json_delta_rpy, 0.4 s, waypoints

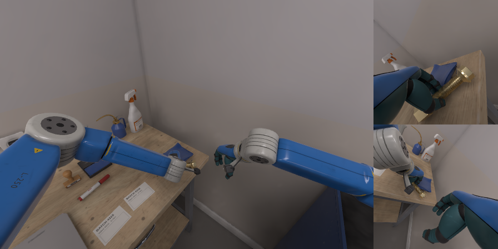R 501 -161 193, -1 1 -100, 97 26 0, 50, tips 15 15 124, 21 79 125, 4 79 125. L 624 21 75, 25 0 -97, -96 -13 -25, 17, tips 16 -30 124, 26 -62 126, 6 -62 125. Base. Head -3 33. Camera 144 -6 630, 83 -4 -55, -5 -100 0

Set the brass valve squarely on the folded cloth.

{"right": {"position": {"x": -0.6, "y": 0.1, "z": 0.5}, "rotation": {"roll": -0.1, "pitch": 0.0, "yaw": 0.0}, "thumb": {"thumb_x": -0.1, "thumb_y": -0.1, "thumb_z": 0.0}, "index": {"index_x": 0.0, "index_y": -0.3, "index_z": 0.0}, "middle": {"middle_x": 0.0, "middle_y": -0.2, "middle_z": -0.2}}, "left": {"position": {"x": 0.4, "y": -0.4, "z": 29.4}, "rotation": {"roll": 0.0, "pitch": -0.5, "yaw": 0.0}, "grip": 0.03, "thumb": {"thumb_x": 3.7, "thumb_y": -33.7, "thumb_z": -14.3}, "index": {"index_x": -4.8, "index_y": 20.1, "index_z": -8.0}, "middle": {"middle_x": -0.5, "middle_y": 16.5, "middle_z": -8.0}}, "base": {"forward": 0.1, "left": -0.1, "turn_left": 0.0}, "head": {"pan": 0.1, "tilt": 0.0}}
